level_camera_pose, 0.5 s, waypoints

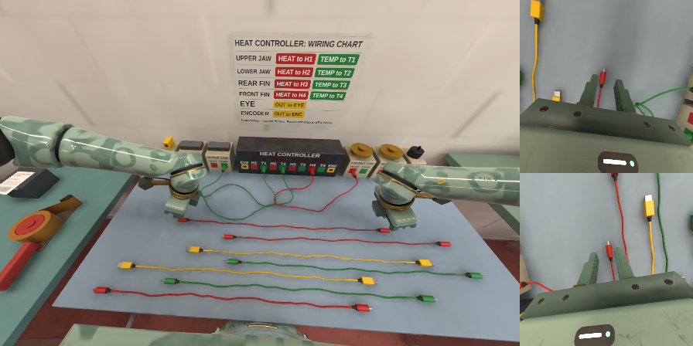R 386 472 244, 42 91 1, -1 1 -100, 30. L -248 469 281, -41 91 5, 9 -2 100, 30. Base. Camera 536, 0 73 68, 100 0 0
R596618311542591501499501400030 L438617320459591505509498600030 B500500500

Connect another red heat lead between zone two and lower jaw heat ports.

R598619310542591499496501400030 L438618319459591504505498600030
